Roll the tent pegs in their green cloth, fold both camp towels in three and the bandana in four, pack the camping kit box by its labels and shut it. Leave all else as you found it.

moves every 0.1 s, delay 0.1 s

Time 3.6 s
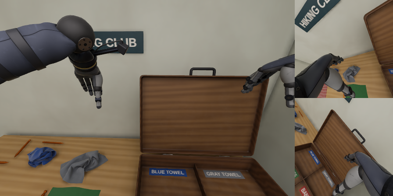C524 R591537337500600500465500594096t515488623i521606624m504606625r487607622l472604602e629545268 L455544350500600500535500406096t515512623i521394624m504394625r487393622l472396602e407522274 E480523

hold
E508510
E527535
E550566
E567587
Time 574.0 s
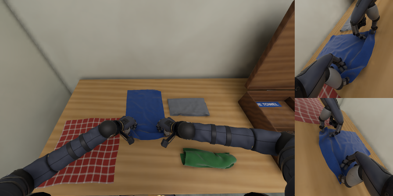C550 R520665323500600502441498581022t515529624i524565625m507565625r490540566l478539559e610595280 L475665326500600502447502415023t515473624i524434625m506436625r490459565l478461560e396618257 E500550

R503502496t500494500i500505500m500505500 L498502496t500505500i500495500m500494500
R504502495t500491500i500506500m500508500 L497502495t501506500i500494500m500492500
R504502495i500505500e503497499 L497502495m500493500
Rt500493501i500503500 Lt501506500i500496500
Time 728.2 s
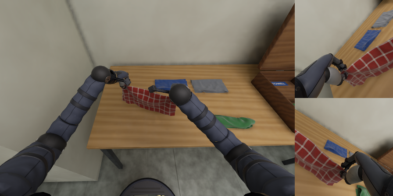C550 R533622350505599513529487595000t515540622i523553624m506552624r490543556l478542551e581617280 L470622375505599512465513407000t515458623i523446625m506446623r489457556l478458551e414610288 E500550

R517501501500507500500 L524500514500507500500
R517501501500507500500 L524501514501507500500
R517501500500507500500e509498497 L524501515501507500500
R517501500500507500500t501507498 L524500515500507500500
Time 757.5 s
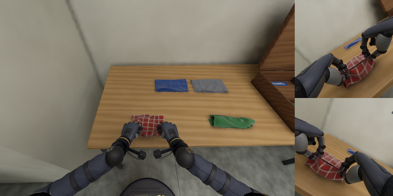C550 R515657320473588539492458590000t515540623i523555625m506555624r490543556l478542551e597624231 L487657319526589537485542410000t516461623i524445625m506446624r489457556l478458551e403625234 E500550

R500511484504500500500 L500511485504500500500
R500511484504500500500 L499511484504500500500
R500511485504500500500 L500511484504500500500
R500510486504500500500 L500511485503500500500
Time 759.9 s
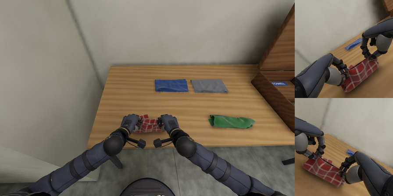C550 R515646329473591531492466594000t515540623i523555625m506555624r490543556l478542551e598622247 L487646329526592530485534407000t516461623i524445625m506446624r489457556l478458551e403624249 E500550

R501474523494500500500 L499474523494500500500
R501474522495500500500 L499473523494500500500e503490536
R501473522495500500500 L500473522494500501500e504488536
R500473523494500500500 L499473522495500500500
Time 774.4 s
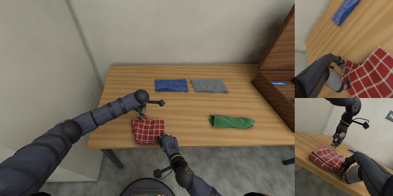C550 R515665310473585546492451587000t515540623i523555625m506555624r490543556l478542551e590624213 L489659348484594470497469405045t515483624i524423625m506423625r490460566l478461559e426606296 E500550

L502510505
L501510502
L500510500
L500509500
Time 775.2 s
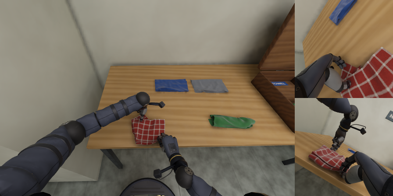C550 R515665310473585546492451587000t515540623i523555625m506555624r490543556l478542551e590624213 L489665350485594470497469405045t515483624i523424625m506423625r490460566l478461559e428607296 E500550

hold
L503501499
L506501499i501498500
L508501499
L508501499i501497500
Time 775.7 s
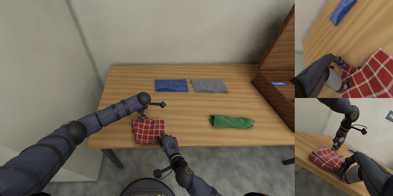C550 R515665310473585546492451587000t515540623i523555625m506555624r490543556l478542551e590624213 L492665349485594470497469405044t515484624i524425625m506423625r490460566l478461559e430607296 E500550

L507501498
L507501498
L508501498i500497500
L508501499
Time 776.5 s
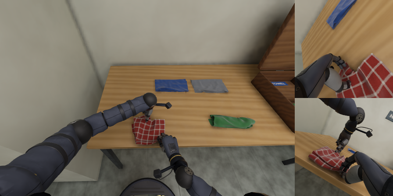C550 R515665310473585546492451587000t515540623i523555625m506555624r490543556l478542551e590624213 L498665348485594470497469405045t515484624i523423625m506423625r490460566l478461559e435607297 E500550

L509502498
L509502497
L508502497
L508502498
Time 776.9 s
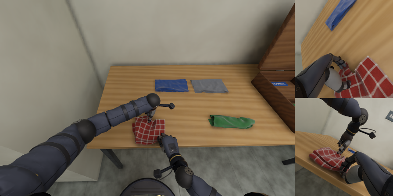C550 R515665310473585546492451587000t515540623i523555625m506555624r490543556l478542551e590624213 L502665347485594470497470405045t515484624i523423626m506423625r490460566l478461559e438607297 E500550

hold
L502502499
hold
hold
R506498501
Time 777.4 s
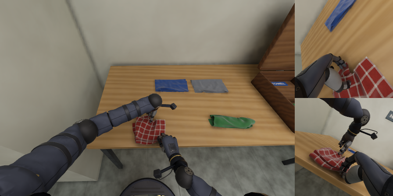C550 R515665310473585546492451587000t515540623i523555625m506555624r490543556l478542551e590624213 L503665347484594470497470405045t515484624i523423626m506423625r490460566l478461559e440607298 E500550

R511497501
R513497501 Li501497500
R513497501
R514497501
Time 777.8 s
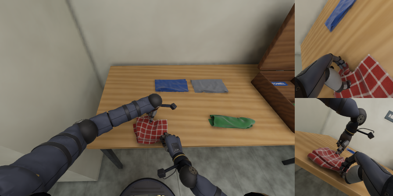C550 R521663311473585546492451587000t515540623i523555625m506555624r490543556l478542551e594622213 L503665347484594470497470405045t515484624i524423625m506423625r490460566l478461559e440607298 E500550

R513497501
R514498501 Li501497500
R516499501e512492499
R516500500e513491499
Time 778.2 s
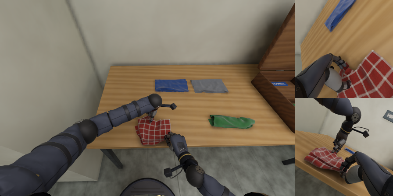C550 R527662311473585546492451587000t515540623i523555625m506555624r490543556l478542551e599618213 L503665347485594470497470405045t515484624i524423625m506423625r490460566l478461559e440607298 E500550

R516500500e511491498
R516499500e510492497 Li501497501
R516499500e510492497
R516499501e510491498
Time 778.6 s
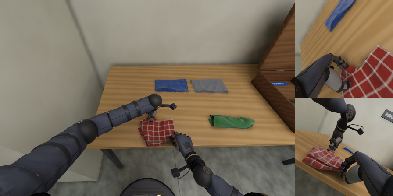C550 R534662311473585546492451587000t515540623i523555625m506555624r490543556l478542551e604614212 L504665347485594470497470405045t515484624i524423625m506423625r490460566l478461559e440607298 E500550

R516500501e509491498
R516500501e508492497
R515499500e508492497
R515499500e508492497
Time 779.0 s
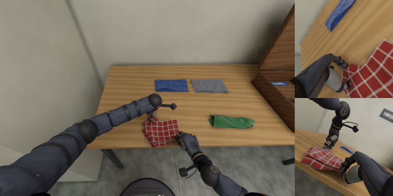C550 R541662311473585546492451587000t515540623i523555625m506555624r490543556l478542551e608611211 L503665347485594470497470405045t515484624i524423626m506423625r490460566l478461559e440607298 E500550

R515500501e506492497
R515501501e506493497
R515500501e505493496
R516500501e505493496
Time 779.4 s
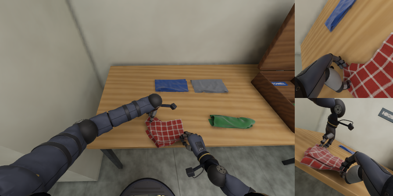C550 R548662311473585546492451587000t515540623i523555625m506555624r490543556l478542551e611607209 L503665347485594470497470405045t515484624i524423626m506423625r490460566l478461559e440607298 E500550

R515500501e504493496
R515501501e504494496
R515500501e503495496 Li500496500
R515500501e502495495
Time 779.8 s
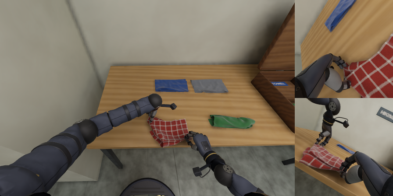C550 R554662312473585546492451587000t515540623i523555625m506555624r490543556l478542551e613605207 L504665347485594470497470405045t515484624i524423625m506423625r490460566l478461559e440607298 E500550

R515500501e502495495
R515500501e501495495
R514500501e501496495
R509501501e500498497
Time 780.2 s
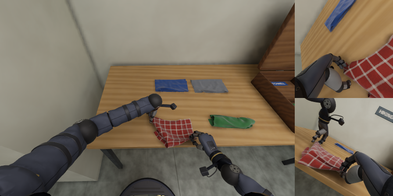C550 R561662312473585546492451587000t515540623i523555625m506555624r490543556l478542551e613603205 L504665347485594470497470405045t515484624i524423625m506423625r490460566l478461559e440607298 E500550

R503501500e500500499
Re500500499
hold
hold
R504500502499500500500 Li501497500
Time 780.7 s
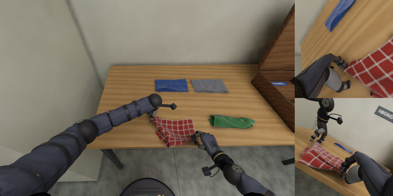C550 R562662312473585546492451587000t515540623i523555625m506555624r490543556l478542551e613602205 L504665347485594470497470405045t515484624i524423625m506423625r490460566l478461559e440607298 E500550

R509500504497500500500
R513500505495500500500
R514501505494500500500 Li500498501
R514501504494500500500
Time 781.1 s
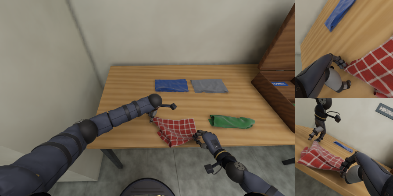C550 R566662313473587541492455589000t515540623i523555625m506555624r490543556l478542551e621597212 L504665347485594470497470405045t515484624i524423625m506423625r490460566l478461559e440607298 E500550

R514500504494500500500
R513500504494500500500
R513500505494500500500
R514500505495500500500
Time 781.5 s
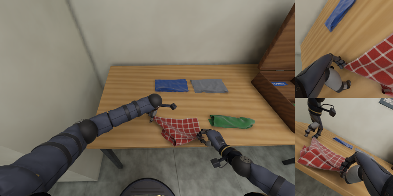C550 R572662315473590533492463593000t515540623i523555625m506555624r490543556l478542551e628589220 L504665347485594470497470405045t515484624i523423626m506423625r490460566l478461559e440607298 E500550

R514501504495500500500 Li501497500
R510500503496500499500
hold
hold
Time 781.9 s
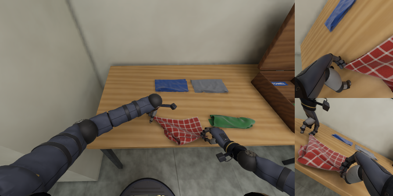C550 R577663316473592528492469595000t515540623i523555625m506555624r490543556l478542551e631583224 L504665347485594470497470405045t515484624i524423625m506423625r490460566l478461559e440607297 E500550

hold
hold
L499500500
L497492502
L495483504500500500500
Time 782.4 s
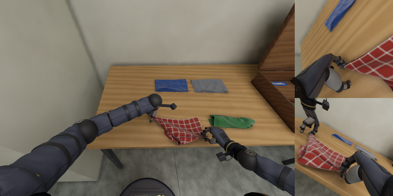C550 R576663316473592528492469595000t515540623i523555625m506555624r490543556l478542551e631583224 L503664347484594470497469405046t515484624i524422625m506423625r490460566l478461559e439607298 E500550

L497478501505500497500i500501500
L501479495509501495500i499502500
L501480492510501494500
L501481492510501494500
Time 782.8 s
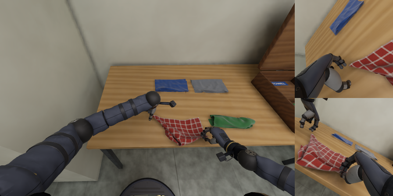C550 R577663316473592528492469595000t515540623i523555625m506555624r490543556l478542551e631583224 L503656347489597479495478403046t515484624i524422626m506423625r490460566l478461559e433607297 E500550

L501489495506501496500i500501500
hold
hold
hold
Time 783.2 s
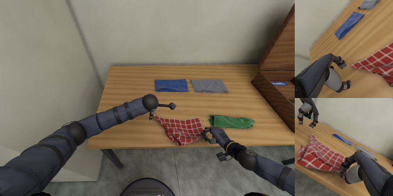C550 R577663316473592528492469595000t515540623i523555625m506555624r490543556l478542551e631583224 L503652345494599486493486401045t515484624i524423626m506423625r490460566l478461559e430608296 E500550

hold
R500503499t501508497i500496498m500496498l501499501
R500505497t500500499i500502500m500502500r500498504l501498503
R500504495t500491501i501509501m500509501r501496506l501498506
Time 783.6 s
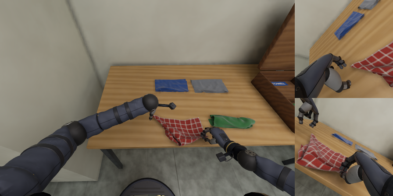C550 R577664315473592528492469595000t515540623i523555624m506555624r490542557l478541552e630584223 L503652345494599486493486401045t515484624i524423626m506423625r490460566l478461559e430608296 E500550

R500501495t500487502i500511501m500511501r500499505l501498507e500499497
R499499496r500500503l500499504e501497499
Ri500504500r500500502l500500503e501498500
R500500500r500500502
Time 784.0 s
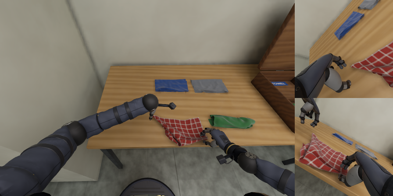C550 R576664314474592528492469595023t515528625i523566625m506566625r490540563l478539558e630584222 L503652345494599486493486401045t515484624i524423626m506423625r490460566l478461559e430608296 E500550

Rr500500502
R500499498t500497500i500503500m500503500r500500502 L501500500501501500500t500504501i500495500m500495501
R500497489r500500502 L505502501503507498500t500506501i500494500m500493501
R500494482 L508504501505513497500t500505500m500494500
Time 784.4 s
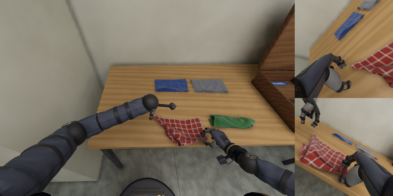C550 R577663312474592528492469595028t515525625i524568625m506569625r490540566l478539559e630583220 L504652346494599488488488401053t515487625i524419626m506419626r490460566l478461559e429608295 E500550

R499487486497502499500 L510505500505513497500e494498500
R498480496495503497500 L511505500503510497500i500499500
R499478502493504495500 L511505503503509497500
R500479504493504495500 L510505502503509497500
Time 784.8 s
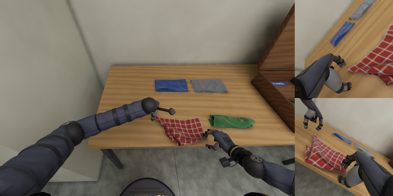C550 R576656309478595523495476597030t515524625i524569625m506569625r490540566l478539559e635571227 L509654347497600495471494404057t515489624i524417626m507416625r490460566l478461559e428608295 E500550

R499486512493502494500 L507504501502508497500
R498494521494501494500 L504503499502506498500
R497497526495500495500 L503502499502506499500
R497499527494500496500 L504502500502506499500
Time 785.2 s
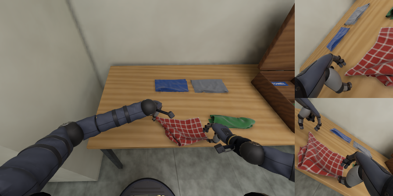C550 R576652316487598514496485599030t515524625i524569625m506569625r490540566l478539559e635572235 L512656347499600499461498408058t515489624i524417626m507416625r490460566l478461559e427608295 E500550

R497499528494500496500 L504503501501506499500
R497499528494500495500 L503503501501506499500
R496504528495500495500 L502502501
R496510528496499495500 L502502500
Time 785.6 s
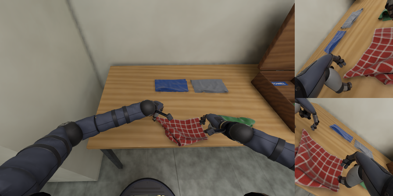C550 R575653328494600505495495600030t515524625i524569625m506569625r490540566l478539559e631585242 L513657347500600500454500411058t515489624i524417626m506416625r490460566l478461559e426608295 E500550

R497514529497499495500 L503503499
R498513527497500495500 L503503499
R498507516
R499502505
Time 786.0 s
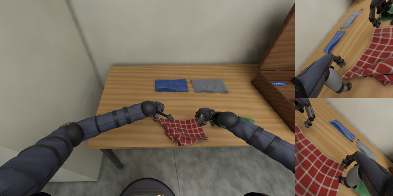C550 R574658338500600500494500600030t515524625i524569625m506569625r490540566l478539559e624595250 L514658347500600500454500411058t515489624i524417626m507416625r490460566l478461559e427608294 E500550

hold
hold
hold
L500500501
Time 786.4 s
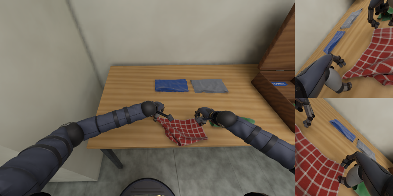C550 R574658339500600501494499600030t515524625i524569625m506569625r490540566l478539559e624595251 L514658347500600500454500411058t515489624i524417626m506416625r490460566l478461559e427608295 E500550

hold
R501500500
hold
hold
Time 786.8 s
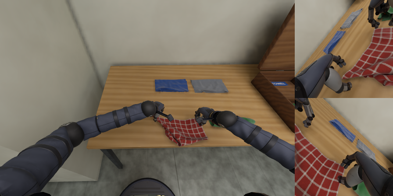C550 R574658339500600501494499600030t515524625i524569625m506569625r490540566l478539559e624595251 L514658347500600500454500411058t515489624i524417626m506416625r490460566l478461559e427608295 E500550

hold
R500503501499500500500t500493500i500507500m500507500 L502503499500499500500t500501500i500499500m500499500
R500505501499501500500t500486500i500514500m500514500 L504507497500498500500
R500505501499501500500i500512500m500512500 L505508496500498500500
R501505500499501500500 L505507496500498500500
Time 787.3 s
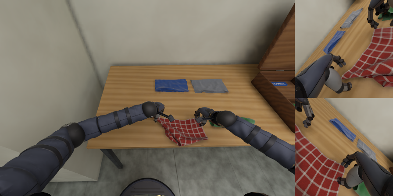C550 R574660339500600500495500600049t515515625i524579626m506579626r490540566l478539559e624596251 L515660346500600500456500410059t515490624i524416626m507416625r490460566l478461559e429609294 E500550

R501505500499501500500 L505507496500498500500
R501506500 L504508497500498500500
R500507501499500500500 L503508498
R500508500 L501507499
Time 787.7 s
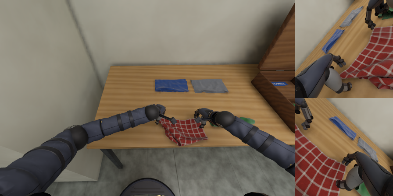C550 R575662339500600498496502600057t515511625i524583625m506583626r490540566l478539559e623597251 L517663345500600500458500409059t515490624i524416626m507415625r490460566l478461559e432611293 E500550

R500508500 L500507500
R500509499 L500507500
R499510500 L500508500
R500510500 L500508500
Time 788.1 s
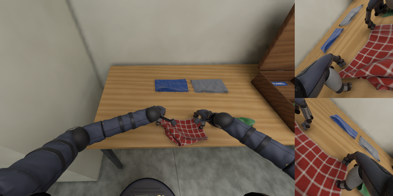C550 R575666339500600498496502600057t515511625i524583625m506583626r490540566l478539559e621599251 L518666345500600500458500409059t515490624i524416626m507415625r490460566l478461559e432612292 E500550

R500506500 L500506500
hold
hold
R500503497t500506499i500496500m500496500 L499503500t500495500i500504500m500504500
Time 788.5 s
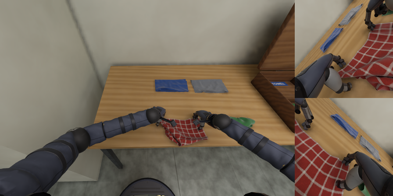C550 R575667340500600499495501600057t515511625i524583625m506582625r490540566l478539559e621600252 L518668345500600501458501409059t515490624i524416626m506416625r490460566l478461559e433613292 E500550

R500503495i500495500m500495500 Lt500494500i500505500m500505500
Rt500505500
R501503497i500499500m500500501 Li500505500m500505500
Rt500506500i500497500m500498500r500500499l501500499 Lt500495500m500504500
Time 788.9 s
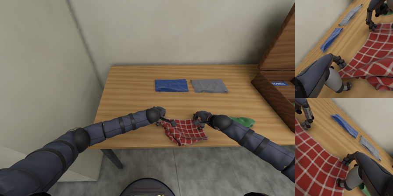C550 R575667339500600499495501600048t515516624i524579625m506578625r490540566l478539559e622599251 L518668345501600500458501409053t515488624i524420626m506420625r490460566l478461559e433612292 E500550

Rt500511498i500494499m500495499r500500497l501500497 Lt501500500i500501500m500500501
Rt501513498i500493499m500493499 Lt501494500i500503500m500502500r500499499
Ri500493499m500494499r500500497l501500497 Lt501489499i499506499m500504499r500500497l501500498
Rt499497501i500499501m500499501r500500502l500500503 Lt501485499i499507499m500506499
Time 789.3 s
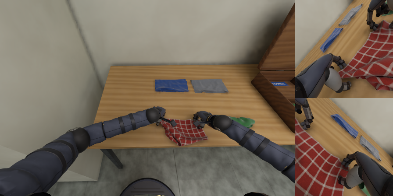C550 R575668338500600499495501600031t516528623i524574624m506573624r490540563l479539557e622599250 L518667345501600500458501409048t515486624i524422626m506423625r490460566l478461559e433612292 E500550

R500502497t499495502i500498501m500497501r500500503 Lt501486498i500507499m500506499r500500497l501500497
R500502495i500497501 Lt501489498i500506499m500505499r500500497
R500503495t500502500i500499500m500499500 Lt500491498i500505499m500505499r500500497l501500498
Rt501509498i500496499m500497499r500500498l500500498 Li500505500m500505500r500500497l500500498
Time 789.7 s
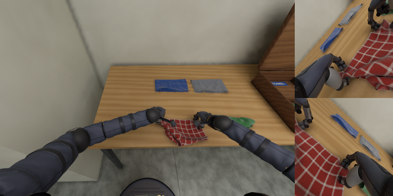C550 R575667337500600499495501600031t515524624i524572625m506570625r490540566l479539560e622599250 L518668345501600500458501409025t516471622i523430624m506431624r490460562l479461556e433613292 E500550

Rt501513497i499494499m500495499r500500497 Lt500496500i500505500r500500497l500500498
R501503499r500500497l501500497 Lt500497500i500505500m500503500l500500498
Rt499492502i500500501m500502501r500500502l500500501 Lr500499498l500499498
Ri501503501r500500502 Lt500500501r500499498
